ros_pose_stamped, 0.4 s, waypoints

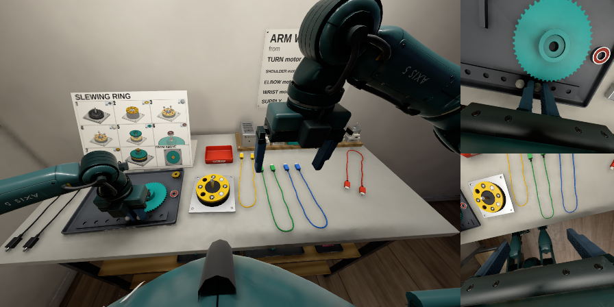R 327 -133 255, 0 0 -100, 0 -100 0, 110. L 359 260 24, 0 0 -100, 3 -100 0, 15. Base. Camera 113 -5 478, 75 -4 -66, -6 -100 0
right_pose: {position: {x: 0.3266, y: -0.1325, z: 0.2554}, orientation: {x: 1.000, y: 0.000, z: 0.000, w: 0.000}}
right_gripper: {position: 0.1100}
left_pose: {position: {x: 0.3587, y: 0.2598, z: 0.0238}, orientation: {x: 1.000, y: 0.017, z: 0.000, w: 0.000}}
left_gripper: {position: 0.0145}
base: {forward: 0.0000, left: 0.0000, turn_left: 0.000}

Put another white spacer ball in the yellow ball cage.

left_pose: {position: {x: 0.3619, y: 0.2541, z: 0.0407}, orientation: {x: 1.000, y: 0.018, z: 0.001, w: 0.000}}
left_gripper: {position: 0.0085}
base: {forward: -0.0001, left: 0.0000, turn_left: 0.000}
